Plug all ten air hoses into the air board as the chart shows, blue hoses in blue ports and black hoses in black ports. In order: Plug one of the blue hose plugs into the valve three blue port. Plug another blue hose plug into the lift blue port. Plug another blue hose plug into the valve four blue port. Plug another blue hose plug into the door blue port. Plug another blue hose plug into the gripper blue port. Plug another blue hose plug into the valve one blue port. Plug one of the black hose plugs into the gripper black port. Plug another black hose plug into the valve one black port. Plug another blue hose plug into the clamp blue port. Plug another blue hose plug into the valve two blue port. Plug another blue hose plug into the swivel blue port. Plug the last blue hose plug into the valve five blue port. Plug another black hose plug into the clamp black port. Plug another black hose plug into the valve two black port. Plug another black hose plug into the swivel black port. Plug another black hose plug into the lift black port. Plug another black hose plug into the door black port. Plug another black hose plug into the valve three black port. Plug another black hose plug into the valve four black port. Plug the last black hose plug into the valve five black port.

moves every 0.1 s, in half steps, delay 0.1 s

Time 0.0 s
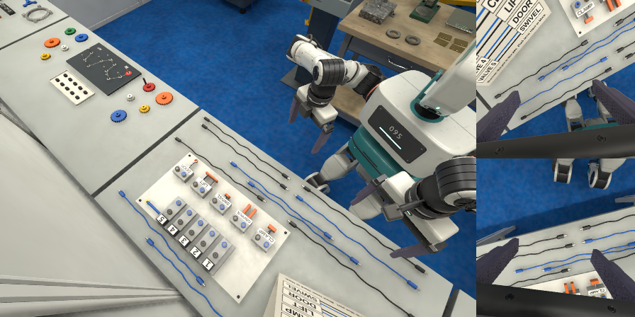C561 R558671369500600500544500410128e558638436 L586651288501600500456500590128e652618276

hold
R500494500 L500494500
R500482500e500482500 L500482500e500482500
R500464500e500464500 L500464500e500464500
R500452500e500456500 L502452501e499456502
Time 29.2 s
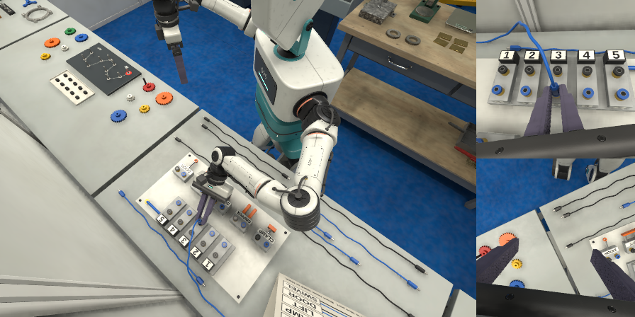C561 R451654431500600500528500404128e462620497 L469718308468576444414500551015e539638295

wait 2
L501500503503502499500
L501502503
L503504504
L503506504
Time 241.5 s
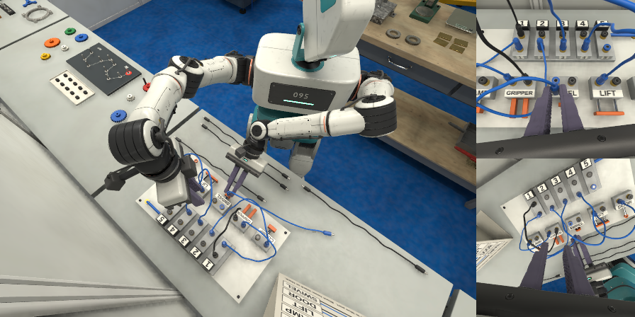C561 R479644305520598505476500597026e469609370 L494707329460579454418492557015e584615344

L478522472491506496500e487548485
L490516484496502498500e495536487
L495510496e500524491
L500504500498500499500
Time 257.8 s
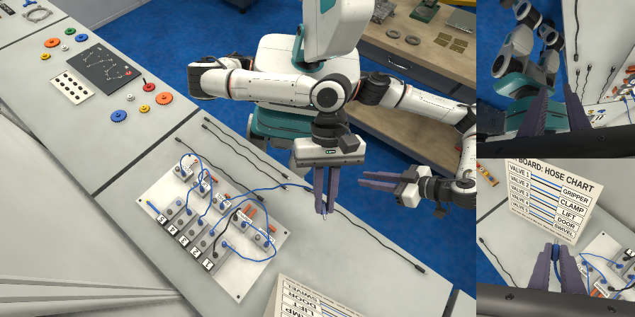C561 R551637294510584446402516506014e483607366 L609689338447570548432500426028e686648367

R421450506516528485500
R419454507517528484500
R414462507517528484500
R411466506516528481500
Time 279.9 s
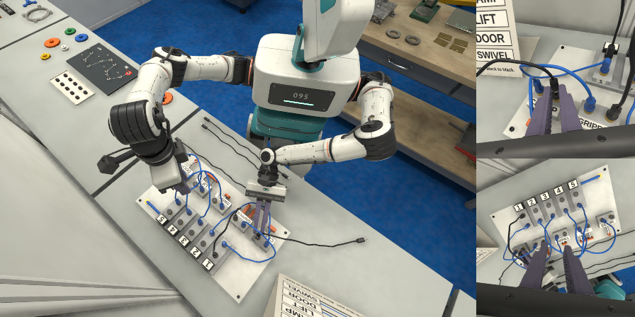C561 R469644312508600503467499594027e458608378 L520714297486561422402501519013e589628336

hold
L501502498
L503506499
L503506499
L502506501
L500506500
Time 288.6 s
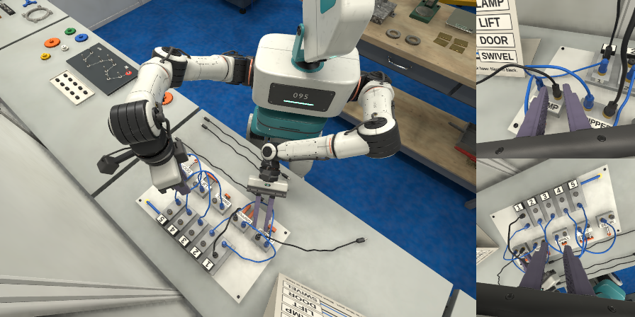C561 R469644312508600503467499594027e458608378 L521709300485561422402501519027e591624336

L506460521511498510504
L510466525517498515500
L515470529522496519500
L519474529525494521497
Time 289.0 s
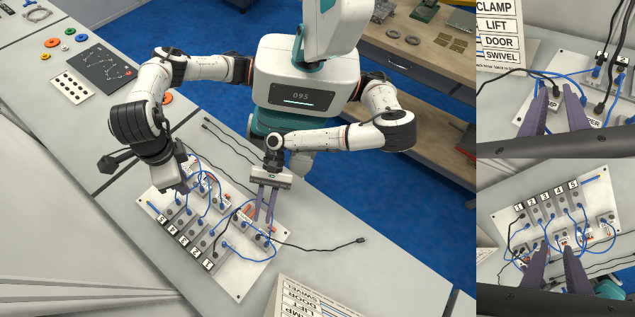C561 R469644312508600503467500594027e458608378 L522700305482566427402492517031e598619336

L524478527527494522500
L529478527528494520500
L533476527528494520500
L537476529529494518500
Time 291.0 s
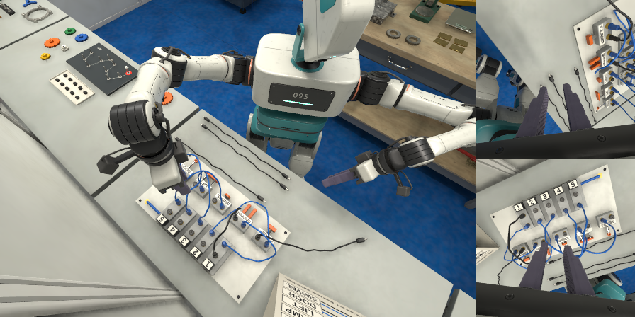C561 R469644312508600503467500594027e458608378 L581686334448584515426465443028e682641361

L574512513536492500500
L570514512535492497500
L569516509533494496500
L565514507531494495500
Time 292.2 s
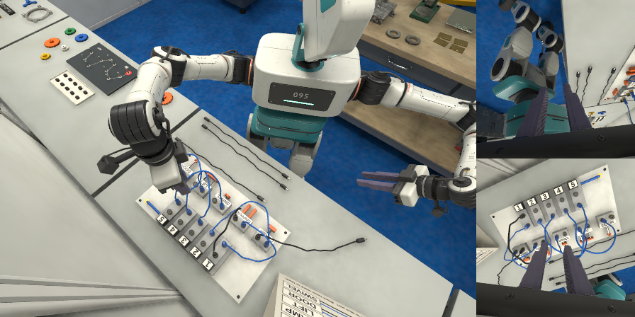C561 R469644312508600503467499594027e458608378 L609691338447571547432498426028e687646369

B500500501
B500500503
B500500506
B500500508
B500500510
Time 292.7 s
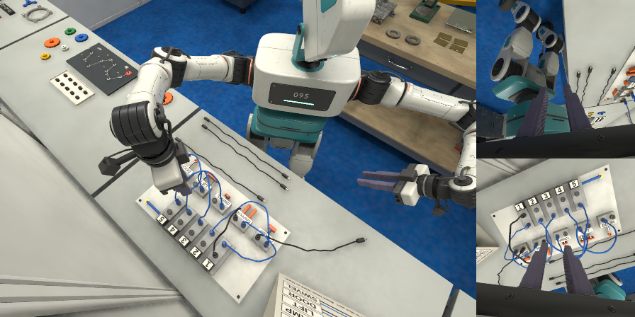C561 R470644311508600503466500594027e458608377 L609691339447571546433498426028e688646370

B500500512
B500500513
B500500515
B500500516
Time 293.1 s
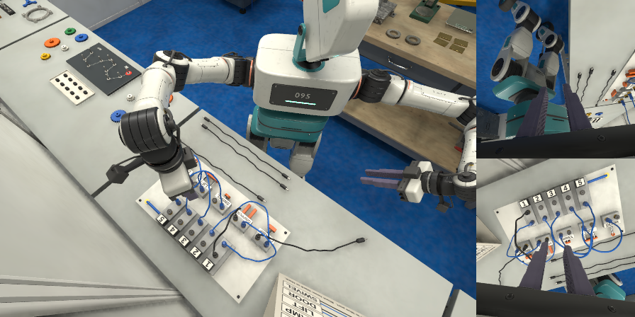C561 R475644308508600504462499593027e461608372 L613691341445571544436498423028e690646376

B500500516
B500500516
B500500516
B500500516
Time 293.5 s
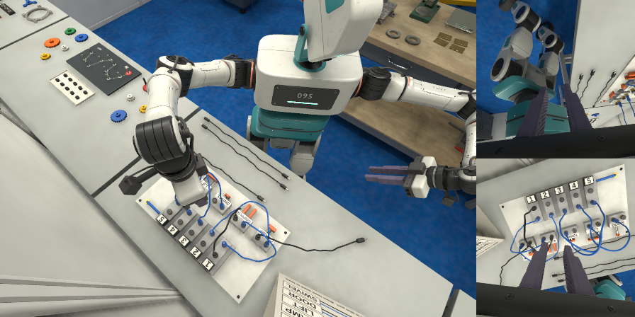C561 R480644304508600504458499591027e463608369 L617691343443571541440498420028e692646381

B500500516
B500500515
B500500513
B500500511
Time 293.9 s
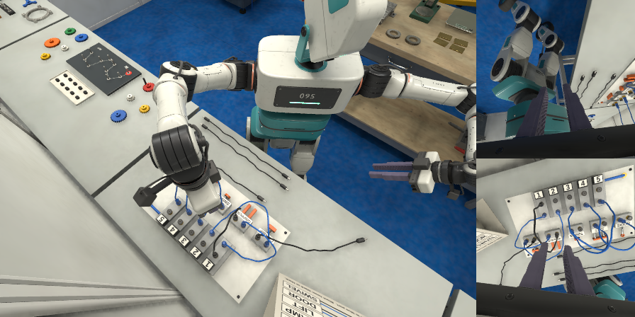C561 R487644300508600505454499589027e467608363 L621691346441571538444498417028e695646389

B500500509
B500500507
B500500505
B500500503
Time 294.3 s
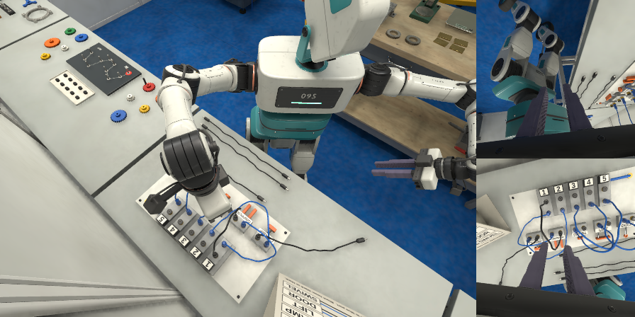C561 R490644298507600505451499587027e468608361 L623691348440571537446498416028e696646392

hold
hold
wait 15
R504500500500496500500
R511502501499490497500
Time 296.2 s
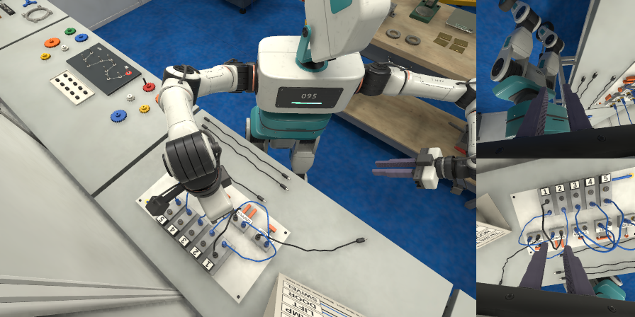C561 R491644298507600505451499587027e468608361 L624691348440571536447498415028e696646392

R523504502498482495500
R532506502497474492500
R537508502498470490500
R539508503496468489500
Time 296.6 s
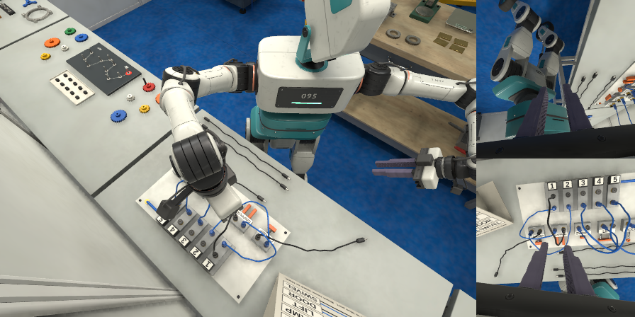C561 R496645298510599505440503580027e468608360 L624691348440571536447498415028e696646392

R543510503494466488500
R545512504496466489500
R549516504495466491500
R551520505494466490500
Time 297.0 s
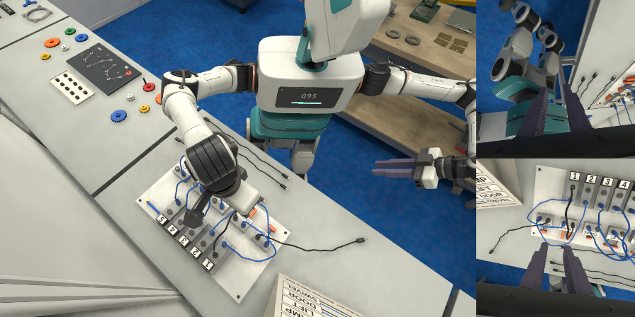C561 R506648299518598506420511559027e468611359 L624691348440571536447498415028e696646392

R551520505493466488500
R549520504493466488500
R553520501492468489500
R560520500492468489500
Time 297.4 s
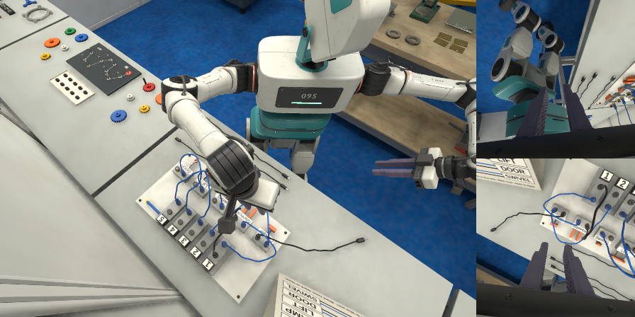C561 R516652300523597506410519538027e467614357 L624691348440571536447498415028e696646392

R562522501492466489500
R563526499490466488500
R563528499490468488500
R561528498490468488500
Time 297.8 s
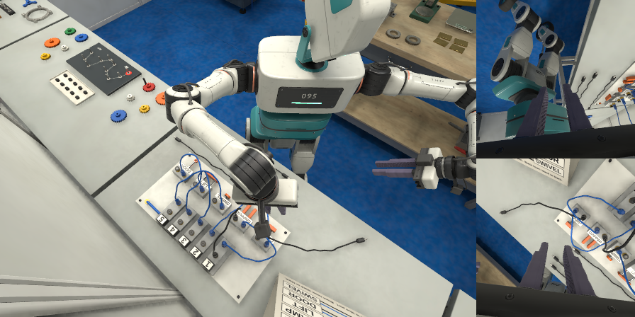C561 R530657300529595506405528512027e469617354 L624691348440571536447498415028e696646392

R558528499490468488500
R558530499488468488500e513516486
R563532499487468489500
R565534498487468489500
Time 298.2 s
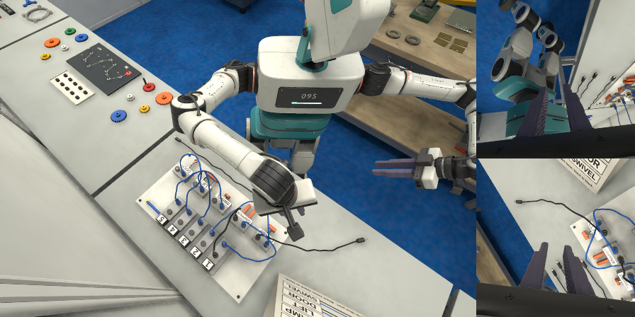C561 R543663300536593506408536486027e473621351 L624691348440571536447498415028e696646392

R564536496486468489500
R561536494486470489500
R562536497486470489500
R563540495486470489500
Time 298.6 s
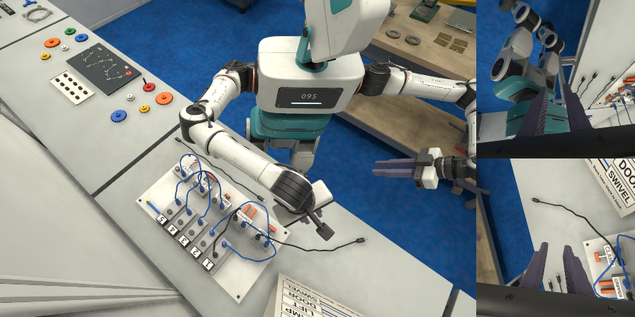C561 R559672299542590507419541457027e479628346 L624691348440571536447498415028e696646392

R563542495484470488500
R560544496484470488500
R559544497484470488500
R558542499483472489500
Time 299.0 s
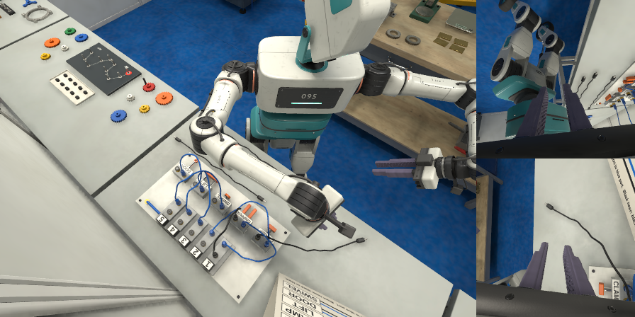C561 R571681298548588507434541438027e484634343 L624691348440571536447498415028e696646392

R558540499483472489500
R557542497481470489500
R556546494481470489500
R556548494481472489500
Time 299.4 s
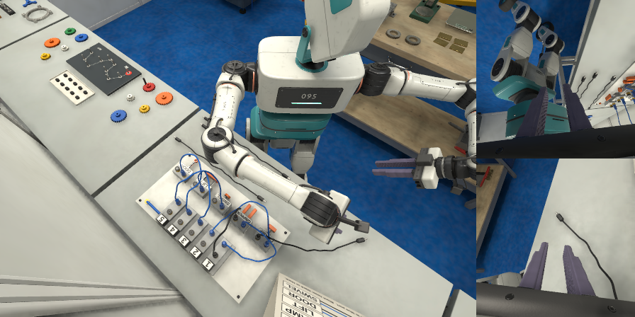C561 R584690298553584507454536419027e491642340 L624691348440571536447498416028e696646392

R555548496481474489500
R555548498479474488500
R553546497479474488500
R552546494479472488500
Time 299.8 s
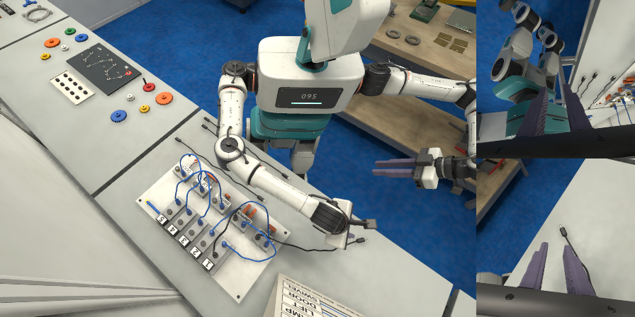C561 R597701297559580507475526407027e499651339 L624691348440571536447498416028e696646392

R550548493478472490500
R547550494477476489500
R541550493478478490500
R535546492482480491500
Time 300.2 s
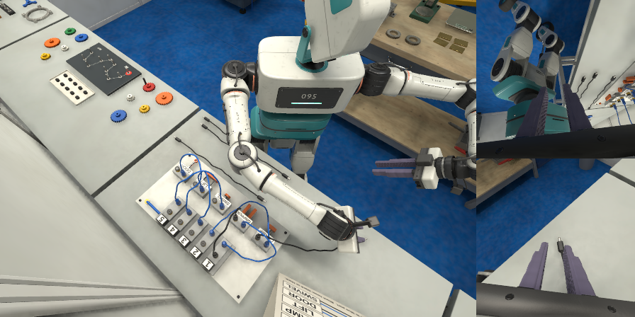C561 R608712296564576507497512401027e508660340 L624691348440571536447498415028e696646392

R527542495486484493500
R519538498489490495500
R509528495495496497500
R503516495
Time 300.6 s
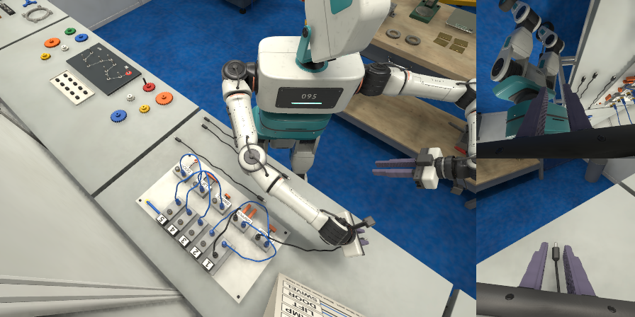C561 R614722295568573508511500401027e516667342 L624691348440571536447498416028e696646392

R501508498
hold
hold
hold
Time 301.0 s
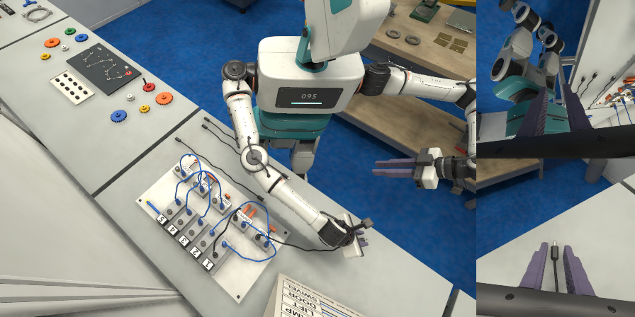C561 R614724294568573507511500401027e516667343 L624691348440571536447498415028e696646392

R501502498
R503508499
R509514500500498500500
R512518499
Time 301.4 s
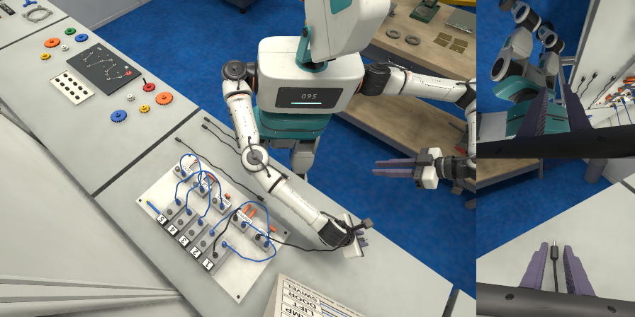C561 R615725294568573507511500401027e519668343 L624691348440571536447498415028e696646392

R511520501
R508520502
R505518503
R504512502
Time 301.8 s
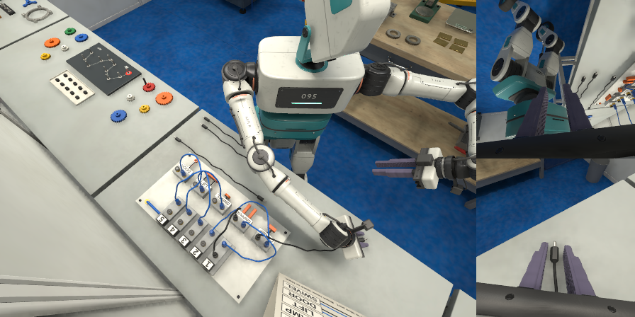C561 R617729294568573508512500401027e522669344 L624691348440571536447498415028e696646392

R500508500
R498506499
hold
hold
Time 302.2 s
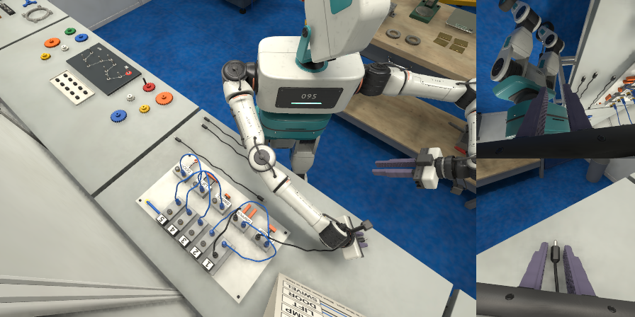C561 R617730294568573508512500401027e522670345 L624691348440571536447498415028e696646392

R500502500500500500473
hold
hold
hold
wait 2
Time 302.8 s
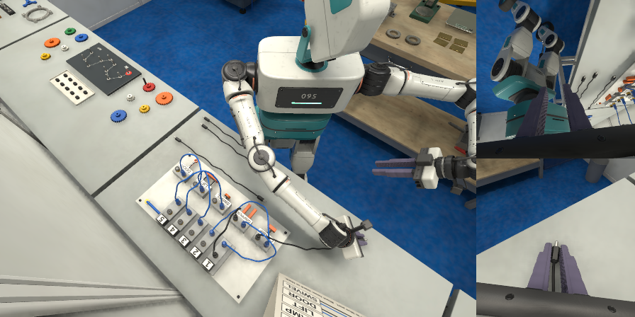C561 R617730294568573507511500401014e522670345 L624691348440571536447498415028e696646392

hold
hold
hold
R500496500
R501490498503502499500
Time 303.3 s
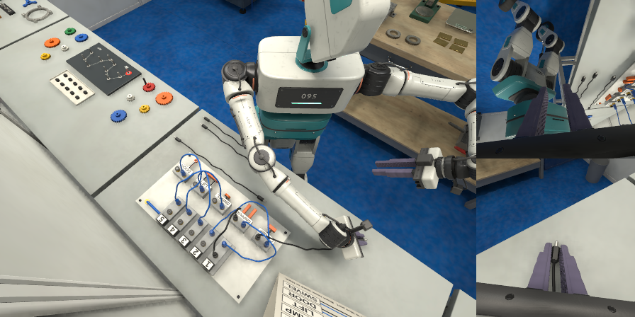C561 R617730294568573508511500401014e522670345 L624691348440571536447498415028e696646392

R508474497504506495500
R516462494506512492500
R521456493510520489500
R526452493511526486500
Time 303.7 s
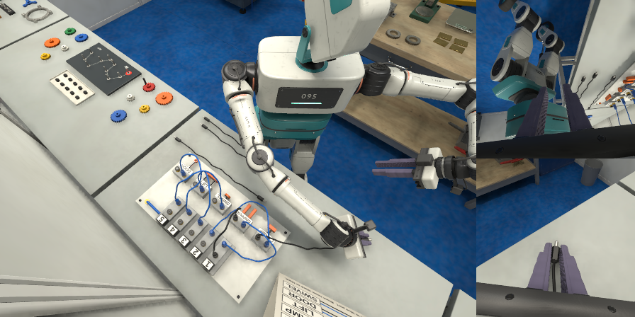C561 R620723293572569505502505400014e520669344 L624691348440571536447498415028e696646392

R524454492512530484500
R520456492512530484500
R513456491512530484500
R509454491512532484500
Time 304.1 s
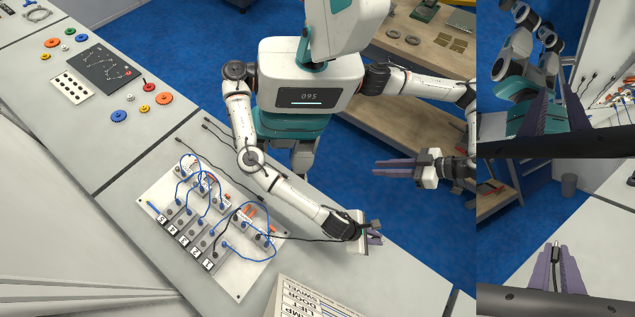C561 R624714291579561495483514402014e514668342 L624691348440571536447498415028e696646392

R504450491511532486500e461468490
R502448492512532488500
R495446491512532488500
R490446493512534488500
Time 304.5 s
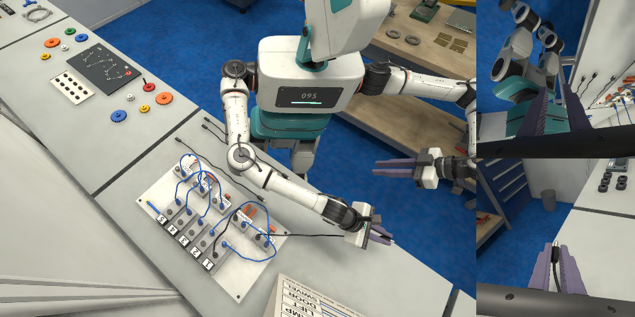C561 R625703290582554480461525411014e506662340 L624691348440571536447498416028e696646392

R487448496512534488500
R486450497512532490500e482426500
R481452498513530491500 Le500502500
R478450494513532491500
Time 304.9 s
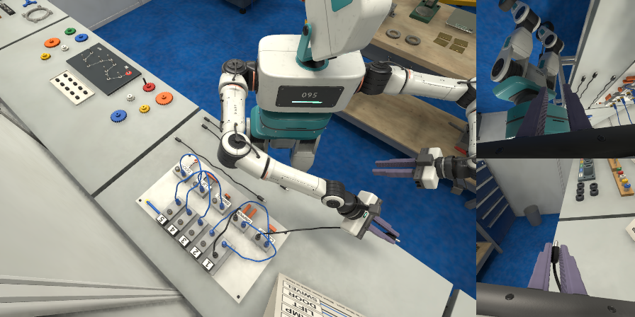C561 R622691289579550464444535425014e500646339 L624691348440571536447498416028e696645392

R475448492513534491500
R470442492513536491500
R466444497513536491500
R463446498513534491500
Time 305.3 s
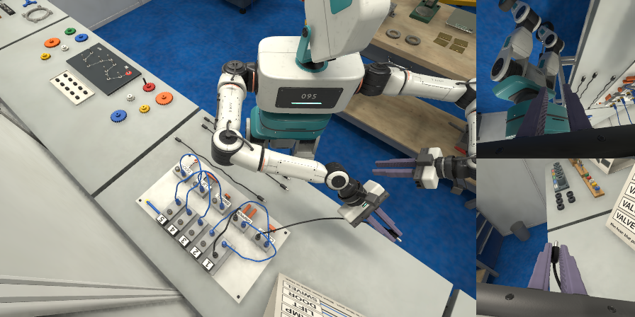C561 R616680288571549450430546446014e496642340 L624691348440571536447498415028e696646392

R458448500515532492500e484474506
R451448501515534492500
R442448501517534493500
R437450501517532493500
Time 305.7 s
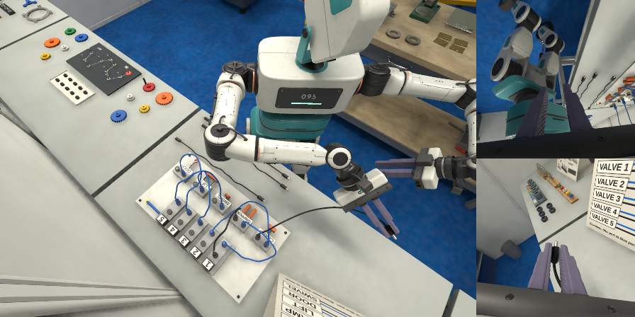C561 R606668288560551438422556471014e492638341 L624691348440571536447498415028e696647392

R433452501517530493500e472464511
R431454504520530492500
R427454504520530490500
R420458504520530490500
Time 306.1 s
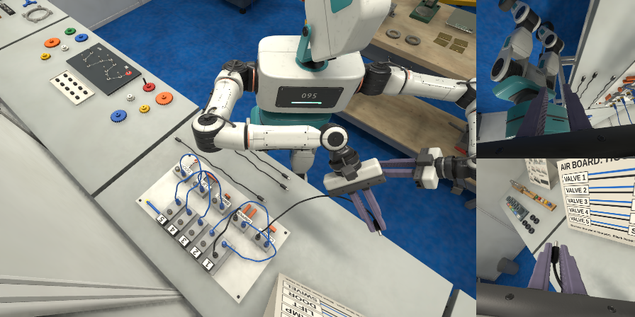C561 R590657288548556433423564498014e485630343 L624691348440571536447498416028e696646392

R417462502520530490500
R415464501522528491500e458476522
R408466502523526489500
R400468505524526487500
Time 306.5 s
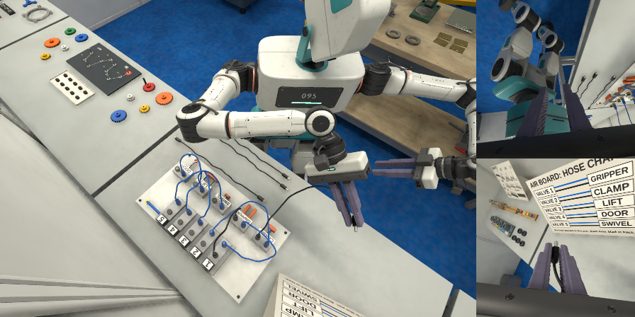C561 R572648288538563433431568525014e476626347 L624691348440571536447498415028e696646392

R401474507523524485500
R405478507523522485500
R403484507523522485500
R399486507524520483500
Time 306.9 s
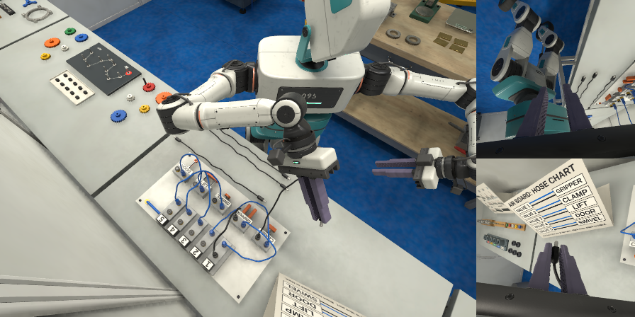C561 R550642290535571438446569548014e463626354 L624691348440571536447498415028e696646392

R398490508523518480500
R399494511523518480500e443514544
R400498509521518479500
R401500507522518477500
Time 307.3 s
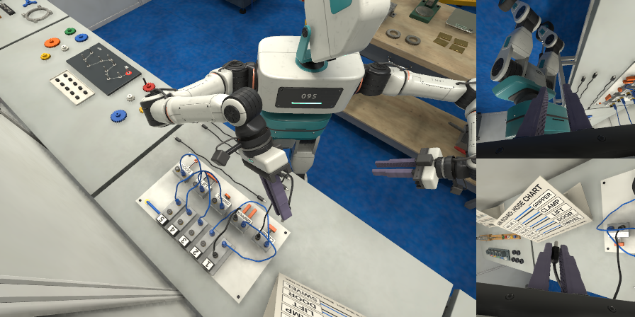C561 R527640292538575446465566567014e450629362 L624691348440571536447498415028e696646392

R404506505521518475500
R411510506521518475500
R417512506519518474500
R421514506517516475500
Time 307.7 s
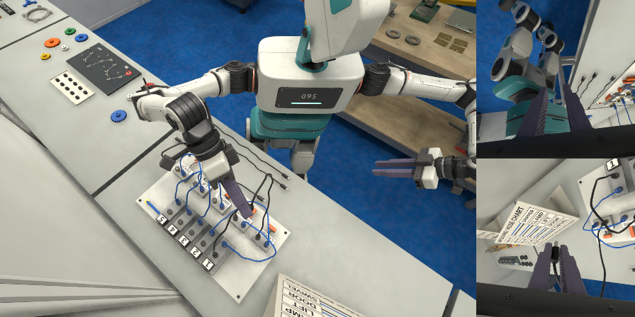C561 R506642294546575452487558580014e439635372 L624691348440571536447498415028e696646392

R421518506515516474500
R423520507516518472500
R426524506516518472500
R429528504514518471500
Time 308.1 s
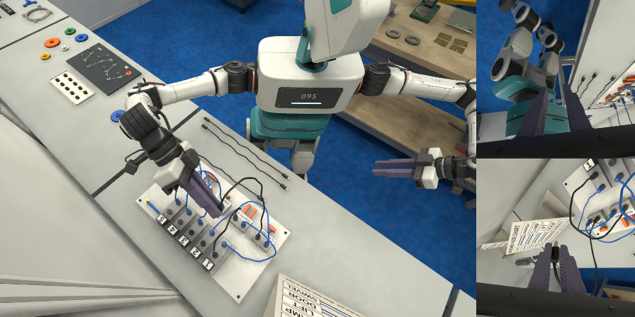C561 R489646295555570454510549587014e432642382 L624691348440571536447498415028e696646392

R430532502512518470500
R429534504512518470500
R434536503511518472500
R437538501511518472500
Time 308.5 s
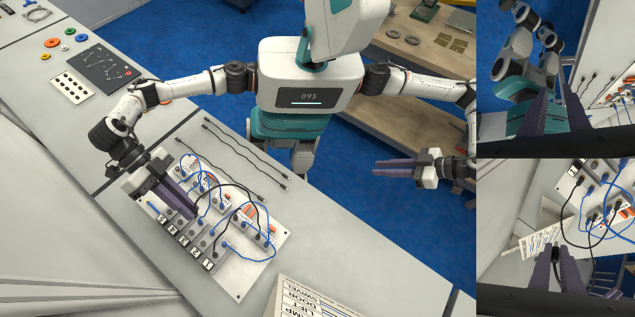C561 R472654296564560452534533588014e426648395 L624691348440571536447498415028e696646392

R438546499513520473500
R438554499513520473500
R444562497514518476500
R452570494518516477500
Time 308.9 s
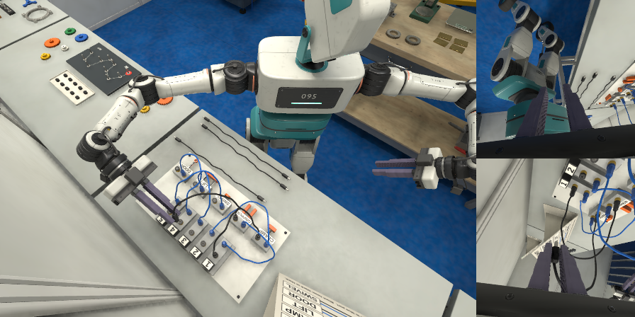C561 R460664295568552448550518585014e425651401 L624691348440571536447498415028e696646392

R469582490519510483500
R485586486520504487500
R494560488514502494500e506506474
R498522495 Le500500500
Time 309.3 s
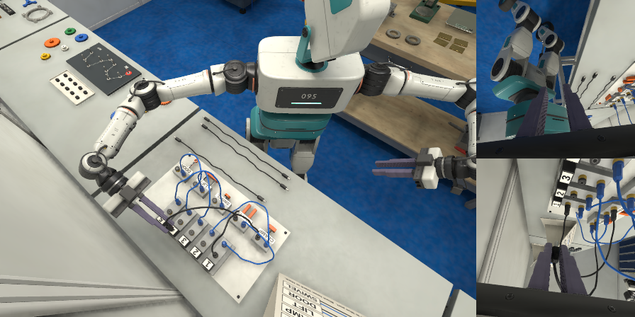C561 R454681293572550451557499582014e425654399 L624691348440571536447498415028e696646392

Re501496498
Le500504500
Re500494500
R502500501 Le500508500
